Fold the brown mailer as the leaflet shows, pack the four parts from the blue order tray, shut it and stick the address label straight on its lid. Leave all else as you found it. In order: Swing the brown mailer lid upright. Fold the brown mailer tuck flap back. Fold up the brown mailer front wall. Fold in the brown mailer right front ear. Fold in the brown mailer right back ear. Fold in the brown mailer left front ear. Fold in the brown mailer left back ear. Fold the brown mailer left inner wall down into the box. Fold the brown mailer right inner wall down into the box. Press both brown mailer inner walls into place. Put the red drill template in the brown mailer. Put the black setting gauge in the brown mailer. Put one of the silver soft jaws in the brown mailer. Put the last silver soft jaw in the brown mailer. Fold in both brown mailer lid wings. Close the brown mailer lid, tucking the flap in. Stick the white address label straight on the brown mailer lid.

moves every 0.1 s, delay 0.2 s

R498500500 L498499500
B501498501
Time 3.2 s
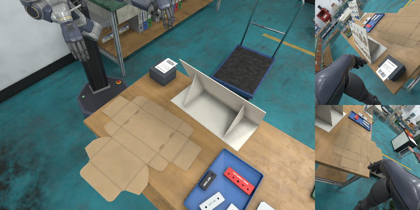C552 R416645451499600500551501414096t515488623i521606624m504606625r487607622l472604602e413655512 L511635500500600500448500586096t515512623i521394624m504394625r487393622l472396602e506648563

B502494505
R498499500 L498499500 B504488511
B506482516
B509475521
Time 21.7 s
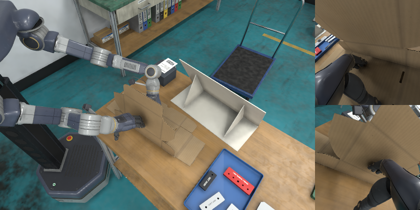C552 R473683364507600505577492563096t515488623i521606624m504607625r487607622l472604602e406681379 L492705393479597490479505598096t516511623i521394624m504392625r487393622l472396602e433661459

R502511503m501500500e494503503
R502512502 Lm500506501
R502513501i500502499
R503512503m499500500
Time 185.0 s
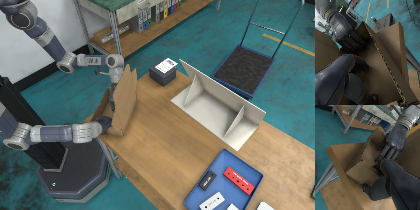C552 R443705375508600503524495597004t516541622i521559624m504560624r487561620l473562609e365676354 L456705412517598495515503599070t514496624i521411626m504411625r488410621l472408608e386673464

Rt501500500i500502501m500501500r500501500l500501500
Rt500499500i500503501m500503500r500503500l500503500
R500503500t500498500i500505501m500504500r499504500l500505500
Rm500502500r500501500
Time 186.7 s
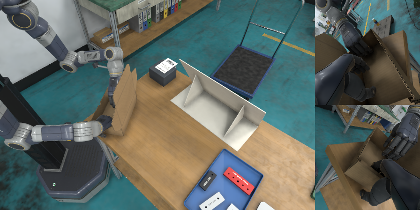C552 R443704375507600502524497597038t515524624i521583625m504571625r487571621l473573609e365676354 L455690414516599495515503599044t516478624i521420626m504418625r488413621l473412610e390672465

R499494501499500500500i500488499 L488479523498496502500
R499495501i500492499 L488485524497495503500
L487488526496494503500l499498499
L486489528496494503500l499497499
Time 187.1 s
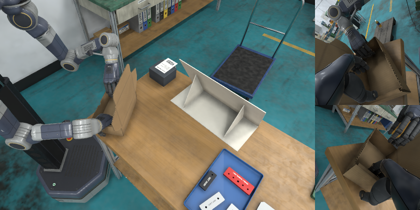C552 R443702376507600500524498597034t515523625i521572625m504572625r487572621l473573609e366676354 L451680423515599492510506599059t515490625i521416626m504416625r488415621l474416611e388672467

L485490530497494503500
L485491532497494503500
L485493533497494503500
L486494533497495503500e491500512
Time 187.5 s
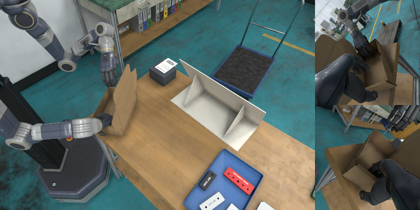C552 R443701376507600500524498597034t515523625i521571625m504572625r487572621l473573609e366676354 L445675437512599488500512599059t515490625i521416626m504416625r488415621l474417611e383673468

L485496533497495503500e487498523
L484498535497495503500e482497527
L486499528497496502500e484497522
L492500514
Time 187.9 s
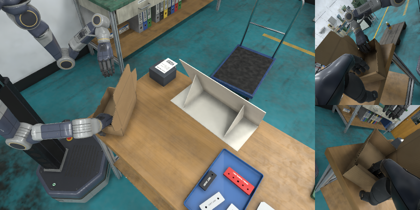C552 R443702376507600500524498597034t515523625i521571625m504572625r487572621l473573609e366676354 L438673452509598484491517598060t515490625i521416626m504416625r488415621l474417611e377673475

hold
hold
hold
hold
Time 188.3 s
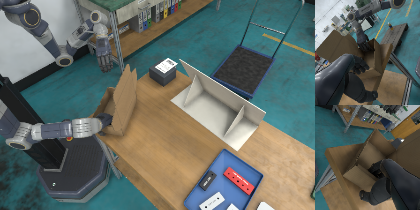C552 R443702376507600500524498597034t515523625i521571625m504572625r487572621l473573609e366676354 L437673455508598482490518598060t515490625i521416626m504416625r488415621l474417611e375673478

R498499500
L498499500
hold
hold
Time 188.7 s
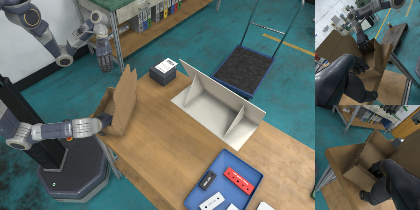C552 R443701376507600500524498597034t515523625i521571625m504572625r487572621l473573609e366676354 L437673455508598483490518598060t515490625i521416626m504416625r488415621l474417611e375673478

R499501499t500503500i500498500m500497500r500497500l500496500
R499503500t500505500i500496500m500495500r500495500l500495500
Rt500505500l500495500
Rt500505500i500496500m500495500r500495500l500495500
Rt500505500i500496500m500495500r500495500l500495500
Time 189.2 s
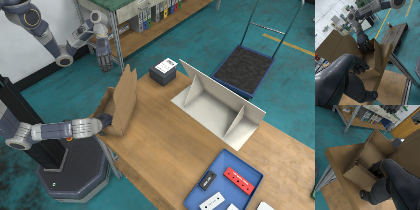C552 R443702376507600500524498597028t515526625i521569625m504568625r487569621l473570609e366676354 L437673455508598483490518598060t515490625i521416626m504416625r488415621l474417611e375673478

Rt500504500m500495500l500496500
Rt500504500i500496500m500495500r500495500l500496500
Rt500505500i500496500m500495500r500495500l500496500
Rt500505500i500496500m500495500r500495500l500496500
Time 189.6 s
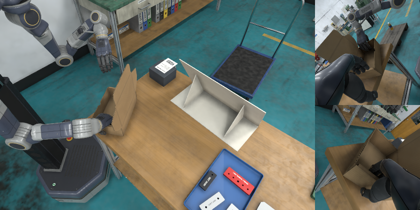C552 R443702376507600500524498597017t515531625i521564625m504562625r487563621l473564609e366676354 L437673455508598483490518598060t515490625i521416626m504416625r488415621l474417611e375673478

Rt500505500i500496500m500495500r500495500l500496500
Rt500500499i500496500m500498500r500495500l500496500
Rt500500499i500496500m500500499r501500500l500496500
Ri500496500r500501500l500496500
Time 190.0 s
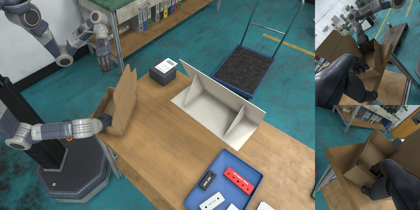C552 R443702376507600500524498597009t515535625i521559625m504557626r487557622l473559609e366676354 L437673455508598483490518598060t515490625i521416626m504416625r488415621l474417611e375673478

Ri500496500m500501500l500496500
Rl499500500
Rt501514496i499495498m500497499r500498499l500499500
Rt503528489i499488495m500493497r501496499
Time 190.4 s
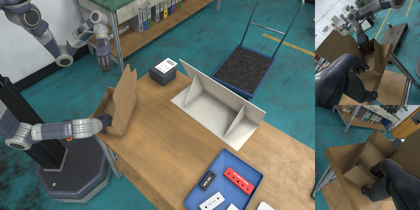C552 R443702376507600500523498597009t515533624i521555626m504558625r487558622l473555609e366676354 L437673455508598483490518598060t515490625i521416626m504416625r488415621l474417611e375673478

Rt505537481i499483491m500491495r501495498l501498499
Rt504534483i499481491l501497499
Rt503534482i496479490m501491496
R499499499
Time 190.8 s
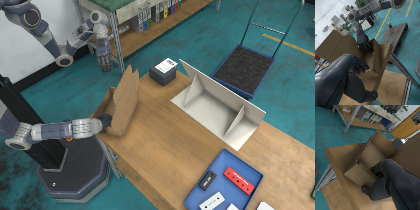C552 R443702376507600500524498597004t517537624i525556625m504556624r488556621l473555609e366676354 L437673455508598483490518598060t515490625i521416626m504416625r488415621l474417611e375673478

R499494499
R498490500t502533483l500499500
R498488500
R499488500
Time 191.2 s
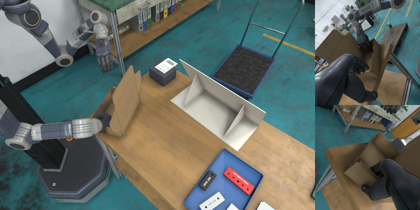C552 R443701376507600500524498597003t517538623i523556626m505556624r488555621l473554609e366676354 L437673455508598483490518598060t515490625i521416626m504416625r488415621l474417611e375673478

R500488499
R500488499i496477489l501497499
R499488499
R499489499
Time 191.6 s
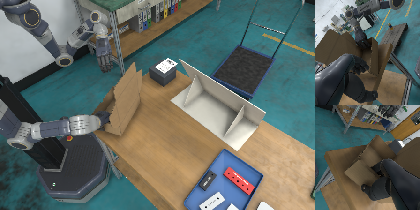C552 R443696376507600500524498597003t517538623i523557626m505556625r488555621l473554609e368676354 L437673455508598483490518598060t515490625i521416626m504416625r488415621l474417611e375673478

R499493500
hold
Rt500531484i497475488
hold
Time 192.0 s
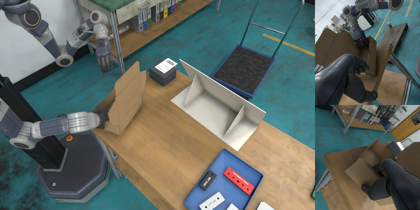C552 R443692376507600500524498597003t517539623i522558626m505556625r488555621l473553609e370676355 L437673455508598483490518598060t515490625i521416626m504416625r488415621l474417611e375673478

L502500499t500501500r500502500
L518502495502506500500t500496500i500502500m500501500l499498498e512489524
L533504490504512499500t500498500m500502500r500503500l499496499e525478543
L537506487504514499500t500496500l499500499e533472542
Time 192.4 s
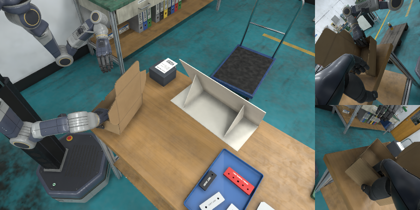C552 R443692376507600500524498597003t517539623i522558626m505556625r488555621l473553609e370676355 L438674455508598483491518598060t515491625i521416626m504416625r488416621l473416611e377671482

L536507484504513499500t501489499i500506500m500504500r500502500l500502499e537473529
R499499499 L532507481504513498500t500498500i500501500m500501500
L528508478504514498500t500492499i500506500m500504500r500502500l500502500
L524509475504514498500t499504500i501500500m500501500
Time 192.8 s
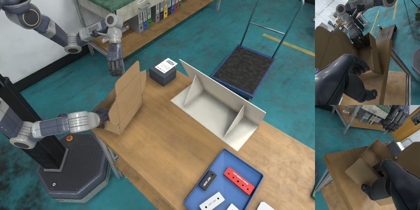C552 R443692376507600500524498597003t517539623i522558626m505556625r488555621l473553609e370676355 L454677449506599488511511599048t516483625i521421626m504419625r488418621l473417609e393660495

L521510473504514498500t500501500i500502500m500503500r500504500l500503500
Rt499531484i497475487l502498499 L517511470504512498500m500502500
L514513468503509498500t500498500i500503500m500504500r500503500
L508515475502506498500t500495500m500501500r500502500l499502500
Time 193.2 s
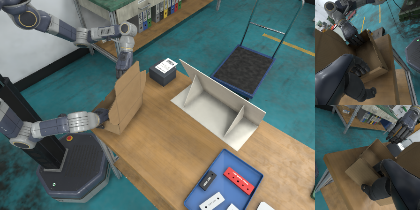C552 R443692376507600500524498597003t517539623i522558626m505556625r488555621l473553609e370676355 L465681438505600493533505594047t515484624i521422626m504421625r488421621l473419609e408653491

L503517485502504498500t500497500i500503500m500503500r500503500l499503500
L500519492t500496499i500504499l500503500
L498521495t501490498i500507499m500504499r500503500l500504500
L497524496t500498500i500502500m500501500
